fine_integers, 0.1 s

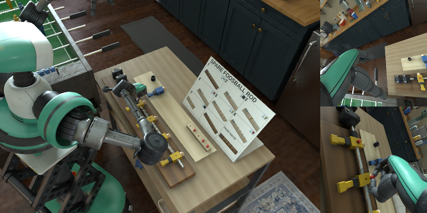R 455 -161 861, 13 -23 -97, 93 37 3, 1, tips 18 35 105, 19 56 108, 6 45 62, -10 43 56, -22 42 50. L 509 65 1269, 0 0 -100, -100 0 0, 96, tips 15 12 123, 21 -106 124, 4 -106 125, -13 -107 122, -28 -104 102. Base. Camera -204 -790 1890, 51 39 -77, 60 -80 0
45549,-16128,86121,16282,24011,-1722,76,1765,3514,10545,1875,5644,10761,620,4535,6235,-991,4298,5575,-2188,4205,5048,50920,6457,126947,-22230,22188,-58,9600,1506,1203,12307,2110,-10568,12423,397,-10621,12530,-1254,-10689,12155,-2811,-10441,10220,0,0,0

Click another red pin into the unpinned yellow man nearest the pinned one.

45629,-16209,85983,16280,24022,-1713,0,1880,4392,10183,2054,4680,10216,622,4538,6226,-1003,4321,5566,-2137,4164,5074,50908,6456,126955,-22223,22181,-80,9600,1505,1198,12309,2110,-10567,12423,397,-10621,12530,-1254,-10689,12155,-2812,-10441,10220,-1,-1,0
